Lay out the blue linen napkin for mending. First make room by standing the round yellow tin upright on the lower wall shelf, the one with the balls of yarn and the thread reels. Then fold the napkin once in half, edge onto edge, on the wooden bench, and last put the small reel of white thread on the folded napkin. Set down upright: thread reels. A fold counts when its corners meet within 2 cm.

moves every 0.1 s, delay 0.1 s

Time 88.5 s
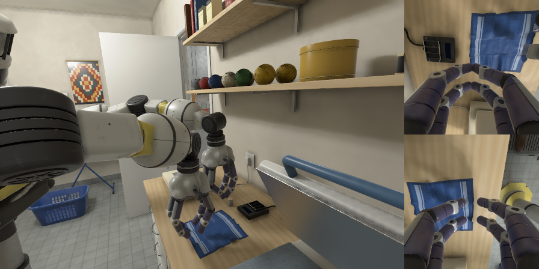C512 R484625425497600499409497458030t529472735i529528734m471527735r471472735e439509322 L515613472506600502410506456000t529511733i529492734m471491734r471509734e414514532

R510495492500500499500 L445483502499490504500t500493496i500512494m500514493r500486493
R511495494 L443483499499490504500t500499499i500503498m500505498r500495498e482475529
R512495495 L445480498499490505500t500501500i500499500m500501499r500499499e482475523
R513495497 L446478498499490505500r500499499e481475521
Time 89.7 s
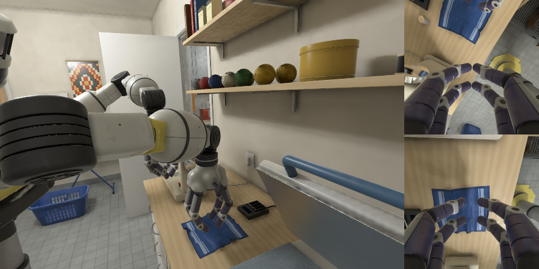C512 R502620427498600500409498458030t529472735i529528734m471527735r471472735e440512329 L449584472504600501438503422002t529515734i529488735m471487735r471513735e384478567

R511498520 L453473519500490504500t500498500m500502500r500498500e469485524
R508499523500500498500 L455474519500490504500t500498500i500499500m500499500r500501500e469487524
R504500525 L459477518500491504500t500497500e470490522
R501500524 L468481515500493504500t500498498i500506497m500506497r500494497e476492516
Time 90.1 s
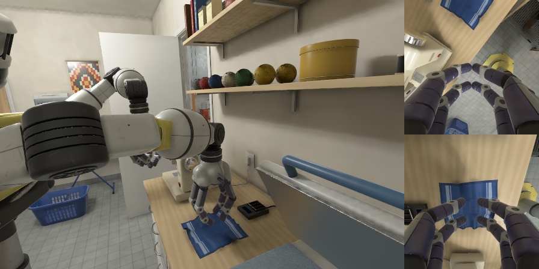C512 R506619435498600500409498458030t529472735i529528734m471527735r471472735e441515339 L430573479503600500450502414000t529512734i529488735m471487735r471513735e369471577

R499500520500499498500 L479488510500496504500t500487493i500523489m500523489r500477489
R499500512 L490494505500498503500t500478488i500536481m500536481r500464481
Lt500482491i500528485m500528485r500471485
R500500500 Lt500489495i500519491m500519491r500480491
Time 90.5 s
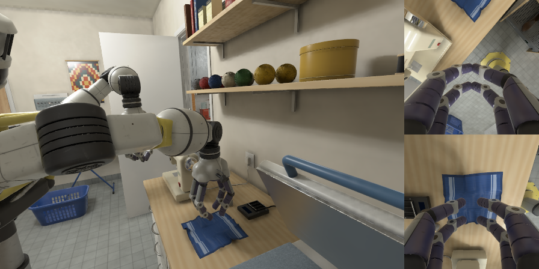C512 R505619442500600499410499457030t529472735i529528734m471527735r471472735e440516346 L422569483502600499455500411000t529511733i529491733m471491733r471510733e361468583

L500500499t500495497i500510495m500511495r500489495
Lt500501499i500502499m500502498r500498498
Lt500503500i500498500m500499499r500501499
Lm500499500
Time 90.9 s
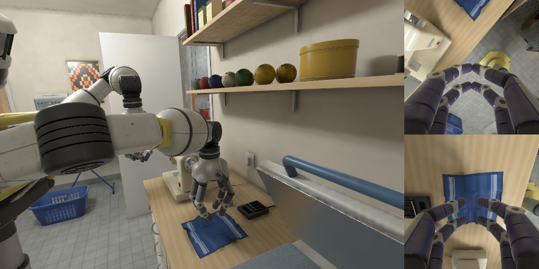C512 R505619442500600500410500457030t529472735i529528734m471527735r471472735e440516346 L422569482500600500455500411000t529513733i529491733m471489733r471511733e361469583

L499500501
Lt500490496i500514493m500515493r500485493
Lt500479490i500530484m500530484r500471484
Lt500477489i500533482m500533481r500467482
Lt500484492i500524487m500524487r500476487
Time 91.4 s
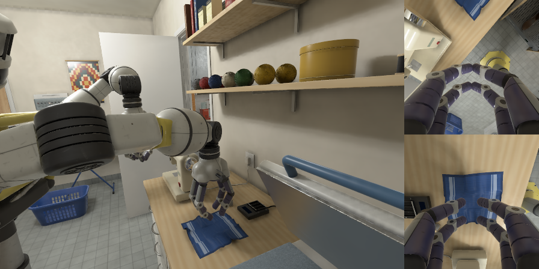C512 R505619442500600500410500457030t529472735i529528734m471527735r471472735e440516346 L422569483500600500455500411000t529511732i529492732m471490732r471509731e361469583

R500504500t500494500i500506500m500506500r500494500 Lt500490495i500516492m500516492r500484492
R500512500 Lt500497498i500507497m500507497r500493497
R499521499500501500500m500505500 Lt500502500i500499500m500499500r500501500
R499528499 Lt500504501i500496502m500496501r500504502
R499529498 Li500496502r500504501
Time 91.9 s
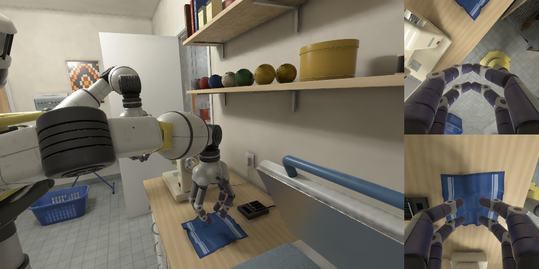C512 R505624442500600500409500458041t529467735i529533734m471533735r471467735e441518346 L422569483500600500455500411000t529513732i529491732m471489732r471511732e361469583

R499528498 Lt500499499i500502499m500503499r500498499
R500522499 Lt500486494i500520490m500520490r500480490
R500515500 Lt500475488i500534481m500535481r500465481
R500510500 Li500532482m500533482r500467482
